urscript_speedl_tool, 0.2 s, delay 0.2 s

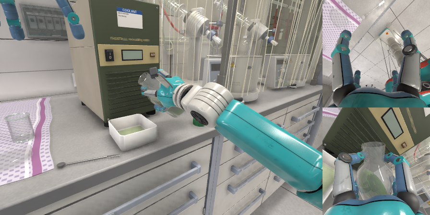R -19 101 482, -54 0 84, 84 -8 54, 82, tips 0 -37 122, 25 0 123, 0 59 123, -67 0 120. L -176 -26 201, 0 100 0, 84 0 54, 126, tips 0 73 123, 73 0 123, 0 -73 123, -73 0 123. Camera 247, 0 33 94, 100 0 0

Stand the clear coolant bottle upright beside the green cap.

speedl(in_tool([0.013, 0.049, 0.007, 0.00, -0.03, 0.38]), a=5) # right
rq_move(119) # right
set_thumb([0.000, 0.000, 0.000]) # right
set_index([0.000, 0.000, 0.000]) # right
set_middle([0.000, 0.000, 0.000]) # right
set_ring([0.000, 0.000, 0.000]) # right
speedl(in_tool([0.000, 0.000, 0.000, 0.00, 0.00, 0.00]), a=5) # left
rq_move(0) # left
set_thumb([0.000, 0.000, 0.000]) # left
set_index([0.000, 0.000, 0.000]) # left
set_middle([0.000, 0.000, 0.000]) # left
set_ring([0.000, 0.000, 0.000]) # left
